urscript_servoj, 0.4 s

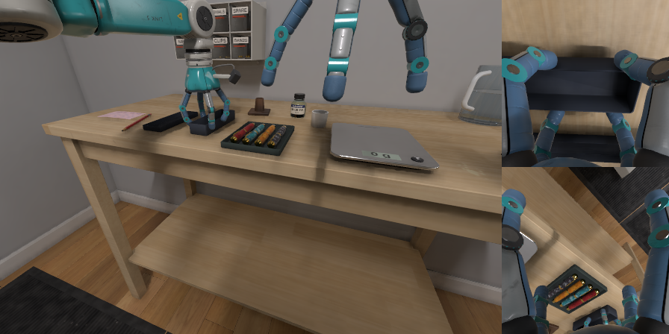R joints 87 14 -51 84 81 -111 -6, 418 29 154, 0 0 -100, 0 100 0, 126, tips 0 -73 123, 72 0 123, 0 72 123, -72 0 123. L joints 74 39 -56 46 -105 88 -117, 632 323 27, 5 -1 -100, -72 -70 -3, 72, tips 0 43 123, 43 0 123, 0 -42 123, -41 0 123. Torso joints 411. Head 20 28. Camera 163 31 175, 83 30 -47, 34 -94 0
servoj([1.5206, 0.2388, -0.8941, 1.4630, 1.4207, -1.9360, -0.1109]) # right
rq_move(0) # right
set_thumb([0.000, -0.073, 0.123]) # right
set_index([0.072, 0.000, 0.123]) # right
set_middle([0.000, 0.072, 0.123]) # right
set_ring([-0.072, 0.000, 0.123]) # right
servoj([1.2977, 0.6877, -0.9835, 0.7948, -1.8243, 1.5378, -2.0482]) # left
rq_move(110) # left
set_thumb([0.000, 0.043, 0.123]) # left
set_index([0.043, 0.000, 0.123]) # left
set_middle([0.000, -0.042, 0.123]) # left
set_ring([-0.041, 0.000, 0.123]) # left
set_torso([0.411])
set_head([0.3486, 0.4892])

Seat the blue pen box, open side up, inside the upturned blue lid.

servoj([1.5182, 0.2384, -0.8961, 1.4640, 1.4187, -1.9341, -0.1108]) # right
servoj([1.3327, 0.7765, -0.9858, 0.8447, -1.8215, 1.5875, -2.0645]) # left
rq_move(139) # left
set_thumb([0.000, 0.041, 0.123]) # left
set_index([0.037, 0.000, 0.123]) # left
set_middle([0.000, -0.038, 0.122]) # left
set_ring([-0.037, 0.000, 0.122]) # left
set_head([0.3461, 0.4895])
